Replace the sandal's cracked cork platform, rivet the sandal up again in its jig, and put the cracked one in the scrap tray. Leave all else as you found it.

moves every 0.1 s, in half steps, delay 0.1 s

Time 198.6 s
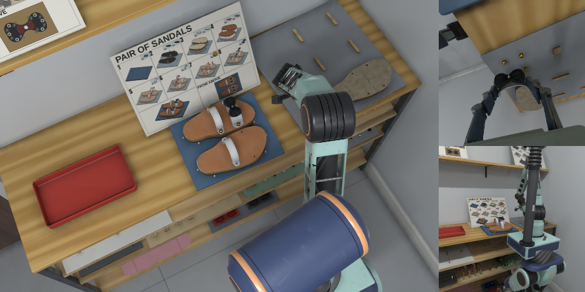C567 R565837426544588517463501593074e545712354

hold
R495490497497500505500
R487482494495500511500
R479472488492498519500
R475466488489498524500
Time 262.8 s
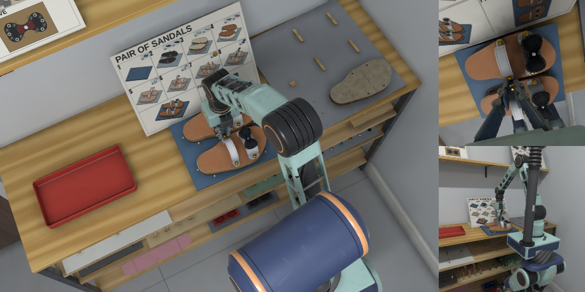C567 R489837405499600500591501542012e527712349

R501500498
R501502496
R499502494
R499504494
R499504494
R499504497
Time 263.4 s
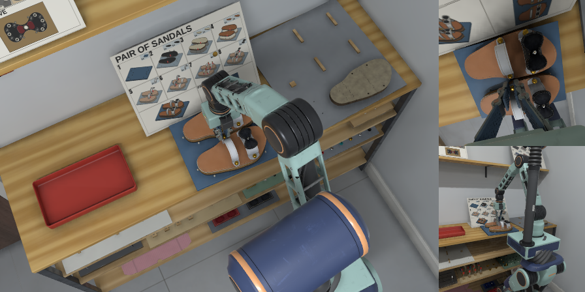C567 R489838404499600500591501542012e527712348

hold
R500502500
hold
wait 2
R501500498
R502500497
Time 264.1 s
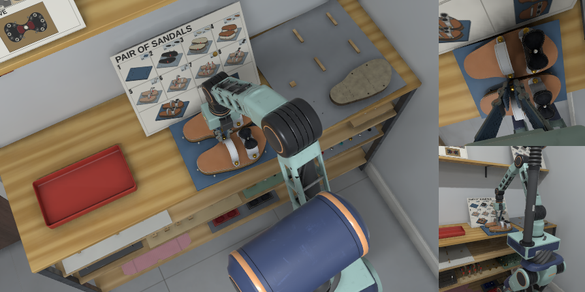C567 R489838403499600500591501542012e527712348

hold
R501500498
hold
R500502500
R500504500
hold
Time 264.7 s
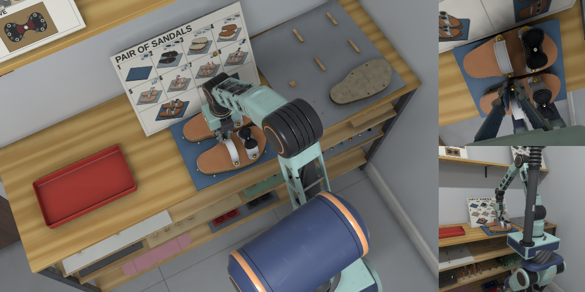C567 R489839403499600500591501542012e527712348

R498502499
R500502500
R500504500
R500504500
R500504500
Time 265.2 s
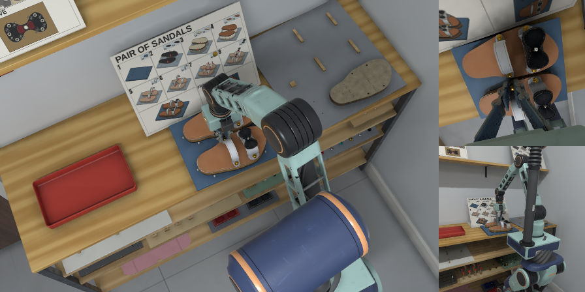C567 R489839403499600500591501542012e527712348

hold
hold
hold
R500506500
R500510500
R500510500
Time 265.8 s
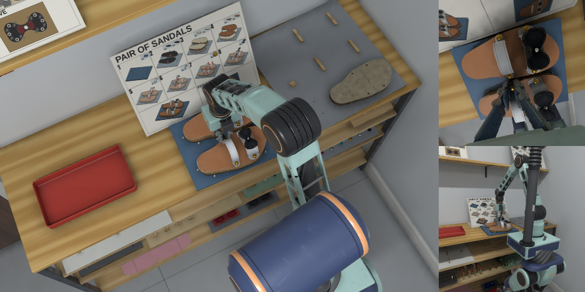C567 R489840403499600500591501542012e527712349

R500512500
hold
R500514500
hold
hold
hold
R500516500
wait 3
R500502500
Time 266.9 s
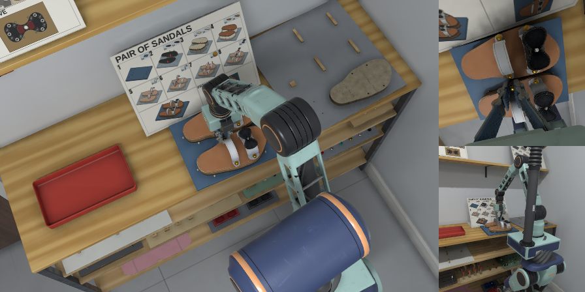C567 R489840403499600500591501542012e527713349

R500504500500500500514
R500504500500500500509
hold
R500504500
hold
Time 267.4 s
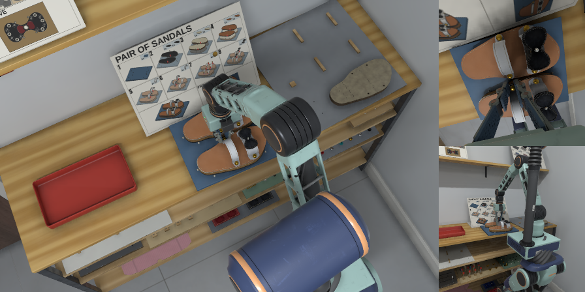C567 R489840403499600500591501542020e527713349

hold
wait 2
R499494502
R499482504
R499464504
R499452504
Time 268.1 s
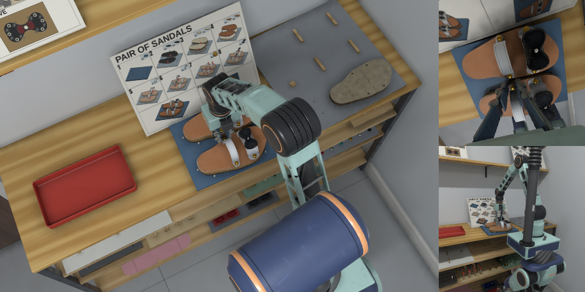C567 R489839403499600499591501542021e527712349

R501450503
R499454502
R500462500
R499474502
R501486503
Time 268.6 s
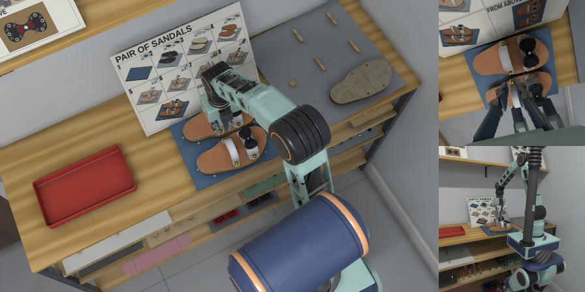C567 R489826404499600500591501542021e531709343

hold
R500500500
hold
R502502501500498500539
R515502506500492500500
R531500514500486500500
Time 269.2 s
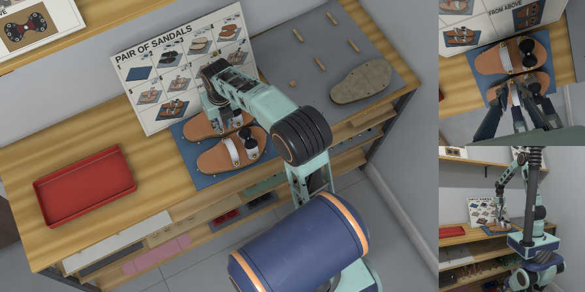C567 R489825404499600500590501543025e531709343

R551496525500478500500
R564494534500472500500
R573494538500468500500
R576496537500468500500
R575498536501468498500
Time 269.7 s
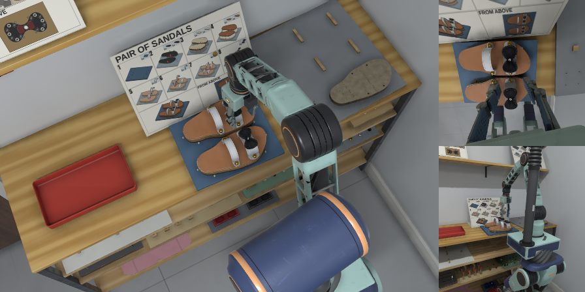C567 R505824412499600499577501564060e536708344

R573498538501468498540
R573500538500468500540
R574502533500468500540
R571504531501468498540
R571508531501468498540
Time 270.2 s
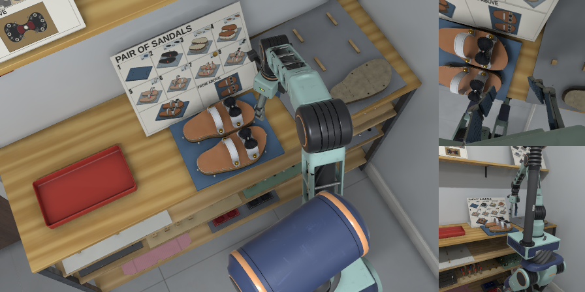C567 R526824422499600499554501584091e542709348

R571510531501468498530
R570510533501468498500
R568508532500468500500
R570506533500468500500
R569508530501468498500
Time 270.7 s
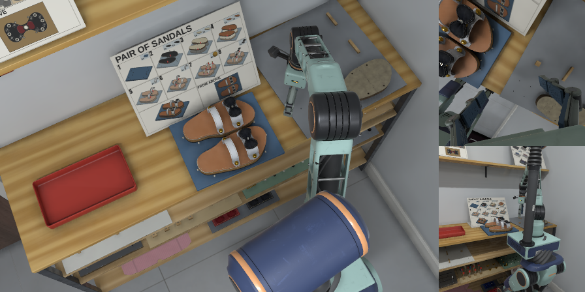C567 R545826430499600499526502597128e548712354

R570508526501468498500
R571504527501468498500
R570502528500468500500
R569504530500468500500
R567510529501470498500
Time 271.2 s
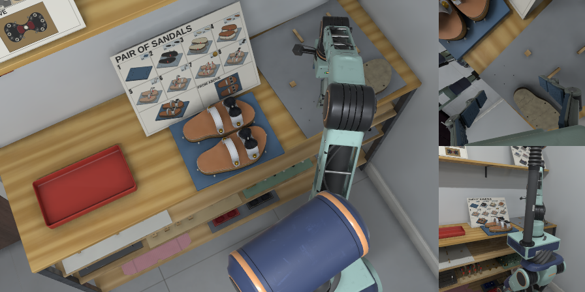C567 R565827438500600498495502600128e556716361

R572516530503472499500
R572518532502474501500
R571518531500474500500
R567518529501474498500
R567520529501474498500
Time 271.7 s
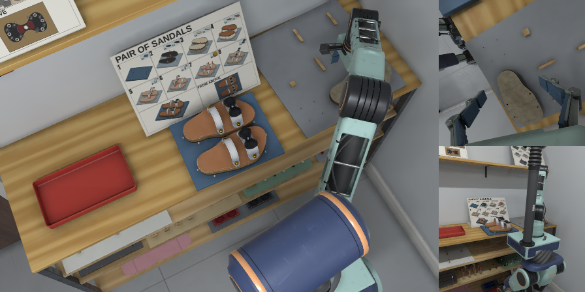C567 R584832447500600498469502595128e566723369

R572522532501474498500
R566528531503478499500
R557532527503482499500
R544532520
R530528516
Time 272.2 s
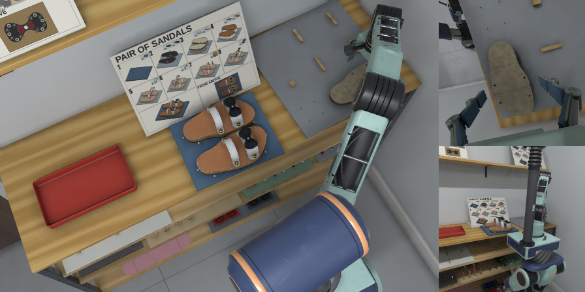C567 R602839454500600499450501586128e577734376

R514516507
hold
R500500500500500500500
hold
hold
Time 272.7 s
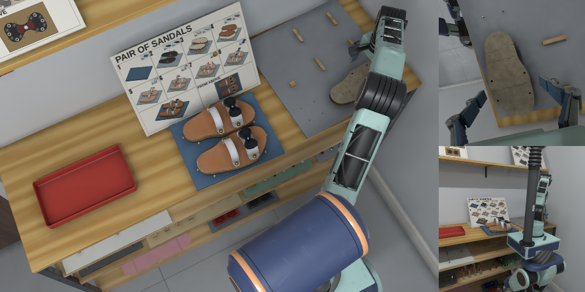C567 R605842456500600499450501586128e579738379

hold
R501504498
R505508496
R505510496
R502510497
R501512498
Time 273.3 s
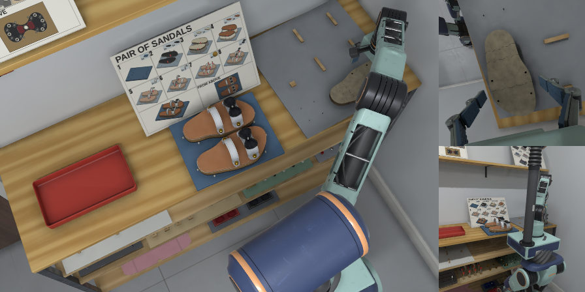C567 R606843455500600499450501586128e580738379

R502512497500500500496
R501512498
R500510500
R500512500
R500512500
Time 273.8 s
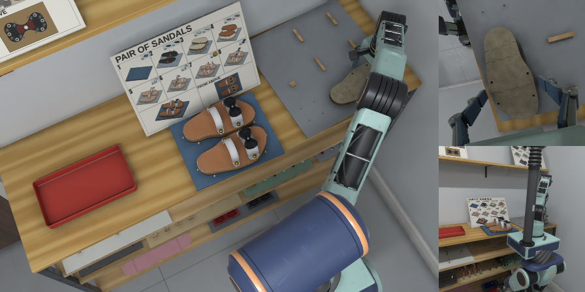C567 R606846455500600499450501586124e580739379

R501512498
R501510498
R502508501
R502506501
hold
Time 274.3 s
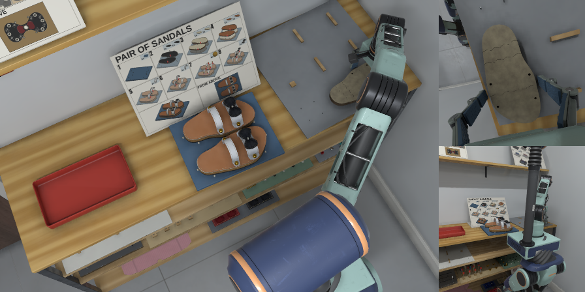C567 R606849455500600499450501586124e581741380

hold
hold
R500500500500500500477
hold
hold
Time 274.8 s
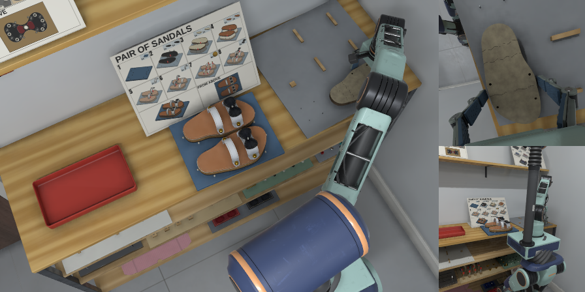C567 R606850455500600499450501586117e581741380

R500500500
hold
hold
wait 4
R500496500
R500492500
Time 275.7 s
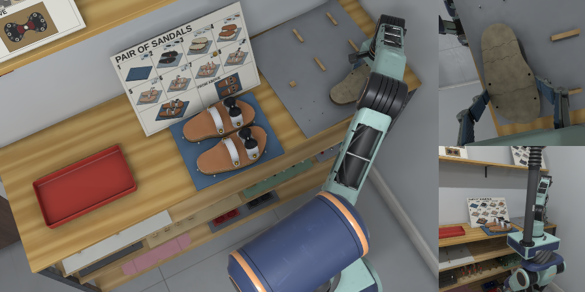C567 R606850455500600499450501586109e581741380

R500484500
R500478500
R500470500
R499468502
R499480502
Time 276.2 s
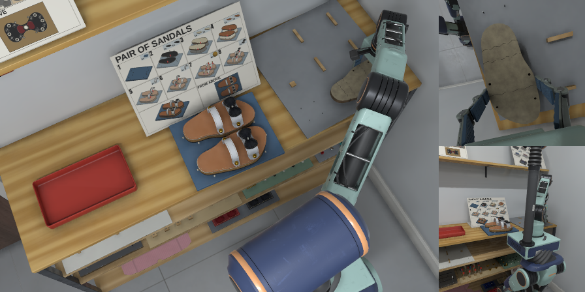C567 R606844455500600499450501586109e580739379

R500494500
hold
hold
R487488494
R473474486
R459458479
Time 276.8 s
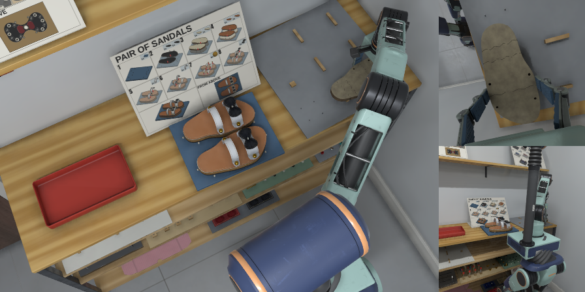C567 R605842454500600499450501586109e580737378

R448450474500502500500
R440452471
R438460470
R435474470
R431482470
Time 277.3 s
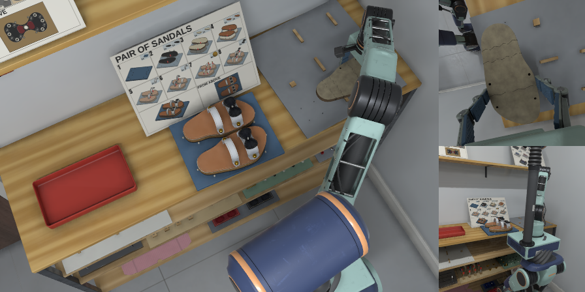C567 R591830447501600500451500587109e571725369

R429482469498502499500
R430478467
R433476467
R434476465
R436482466
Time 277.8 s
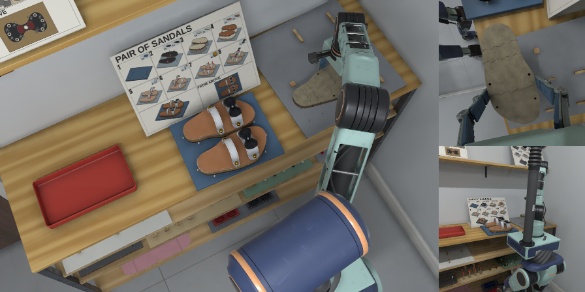C567 R572824439502600500451501587109e562716360

R432490465499500502500
R429494466
R426494467
R424496465499502502500
R423500464
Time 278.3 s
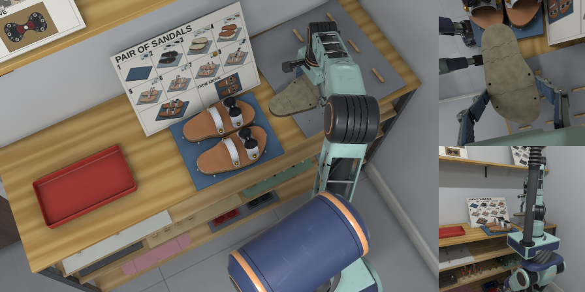C567 R553821429501600500451501587109e555711351

R426502467
R427500465
R427500465
R427500465
R429498466
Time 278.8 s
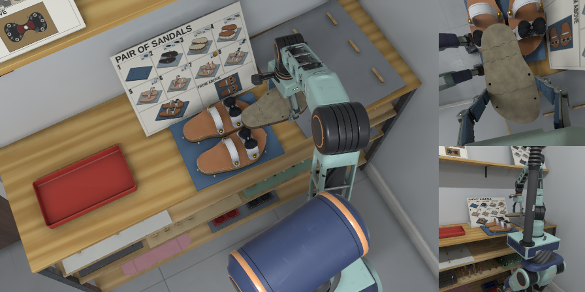C567 R532821420501600500452501588109e549708345

R428496468
R429496466
R430496464
R427496465
R426496467500502500500
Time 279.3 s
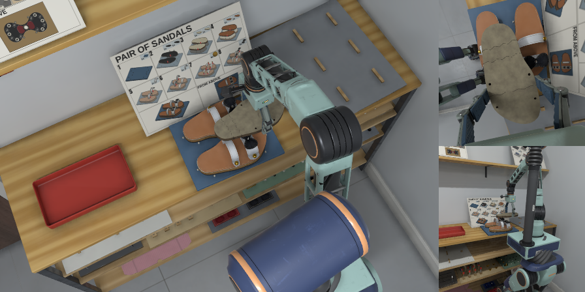C567 R512821411501600500452501588109e544707342

R426498467
R426500467
R429500469499500502500
R430500472
R429502473
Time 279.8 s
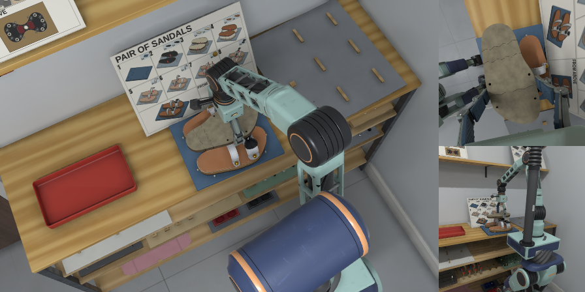C567 R492820402501600500453501588109e539707342

R424502473
R424504470
R427506469
R425506468499502502500
R424502470
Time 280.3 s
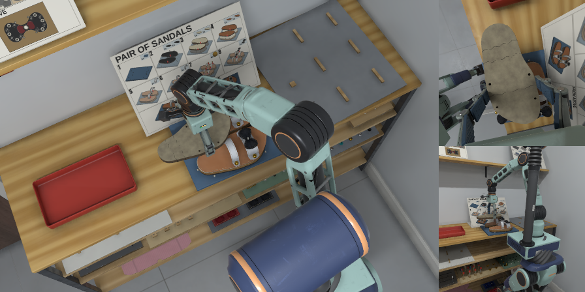C567 R472821394501600499453501588109e531710346

R423502471
R419504469
R423506471
R426504474502500501500
R425506475
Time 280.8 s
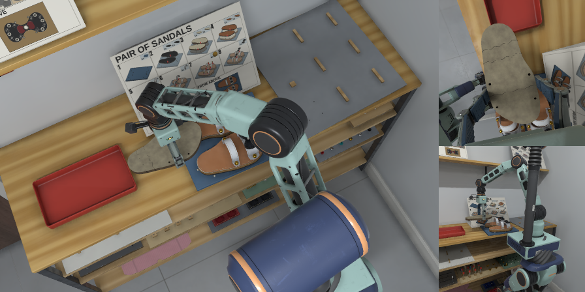C567 R450822386501600499454502589109e520715350

R424508477
R423512481
R425514485
R428516485
R428518482
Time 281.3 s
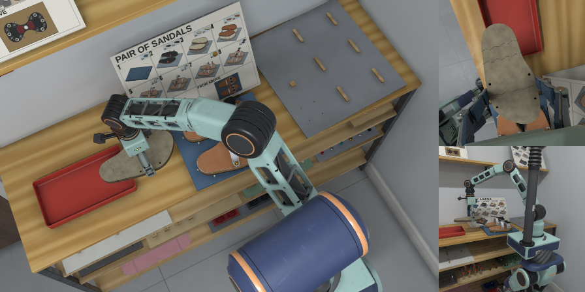C567 R429825380501600499454501589109e506724353

R426518481
R426518481
R424518480
R424518480
R423518481
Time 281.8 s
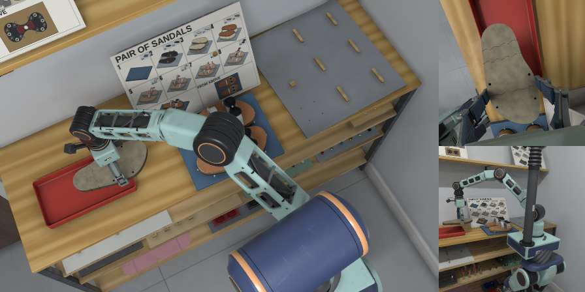C567 R409830375501600499454501589109e490737353

R421520480
R424528480
R433534481
R455536488
R476534496
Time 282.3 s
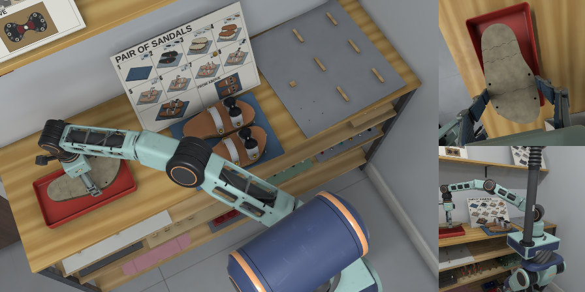C567 R389837370502600499454502589109e472760348

R490518500
hold
hold
R500500500
hold
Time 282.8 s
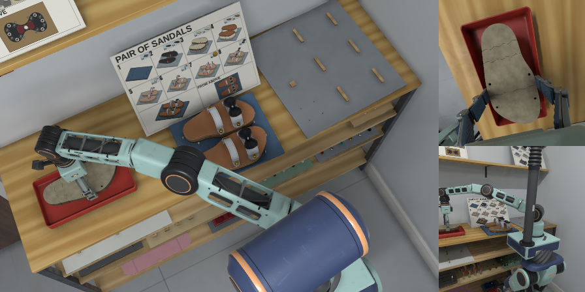C567 R385842369501600500454501589109e470765347

R500504500
R502508501
R502512501
R500512500
R500512500
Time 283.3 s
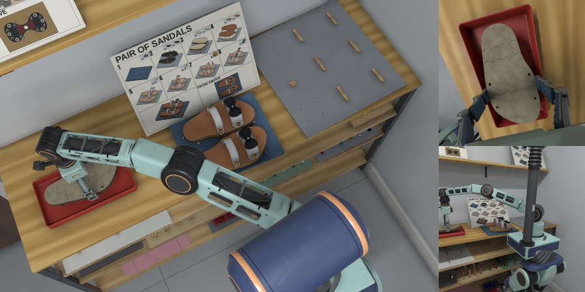C567 R386843369501600499454501589109e469766347

R500512500
R499510502
R500510500
R500510500
R500510500
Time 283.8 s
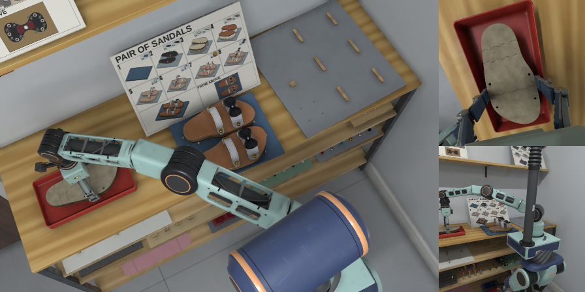C567 R386847369501600499454501589109e469767348

R500510500
R501510498
R503510499
R502510501
R501508503
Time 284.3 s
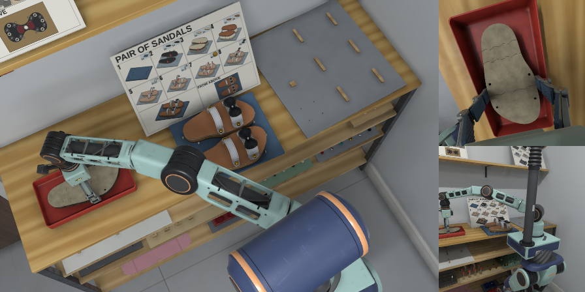C567 R386850369501600499454501589109e469767348

R500508500
R500506500
R501504498
R503504499
R503504499
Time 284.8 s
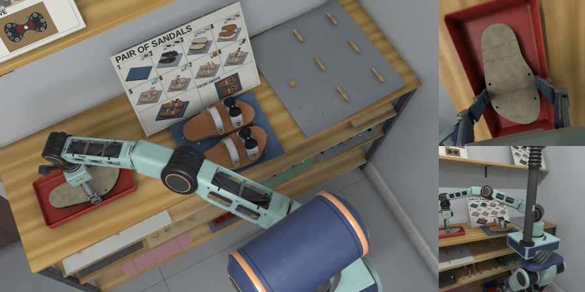C567 R386852369501600499454501589109e469768348

R500504500
R498504499
hold
R500504500
hold
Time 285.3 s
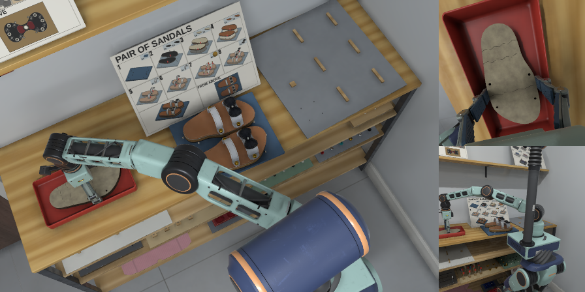C567 R386853369500600500454500589109e470767349

hold
R500504500498502499514
R500502500498502499508
hold
hold
hold
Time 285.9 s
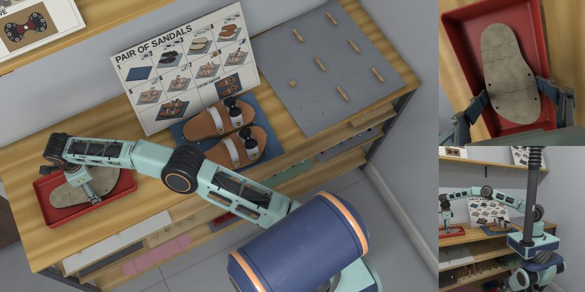C567 R386853369500600499455501589117e469768349

hold
hold
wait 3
R500496500
R500490500
R500482500
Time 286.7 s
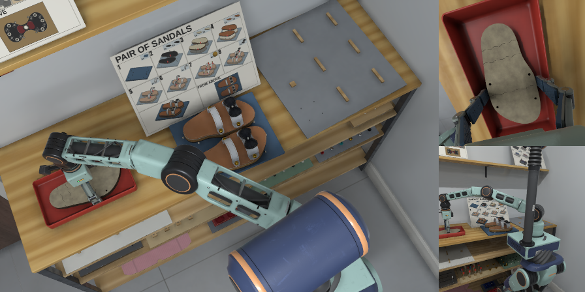C567 R386852369501600499455501589118e469768349

R500474500
R501466498
R501462498
R503460499
R500460500
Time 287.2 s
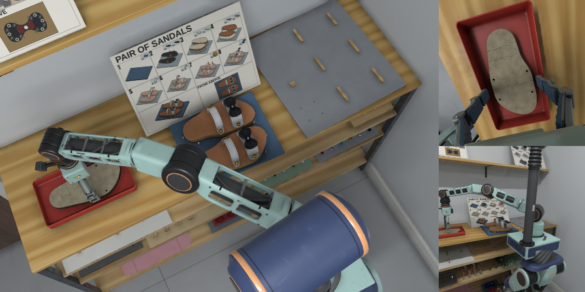C567 R386844369500600499455501589118e470765348

R500474500
hold
hold
hold
hold
Re498498492
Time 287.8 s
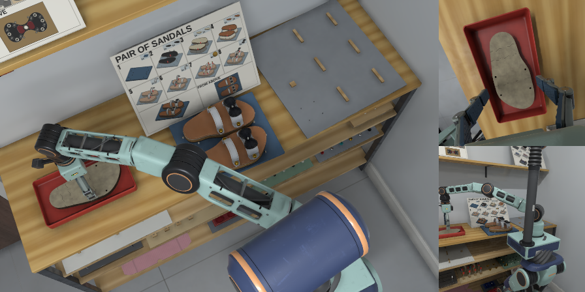C567 R386840369500600499455501589118e470763347

R500500500500500500521
R509492497500502500500
R522482493500508500500e518450495
R538464490500514500500
R556450485500520500500
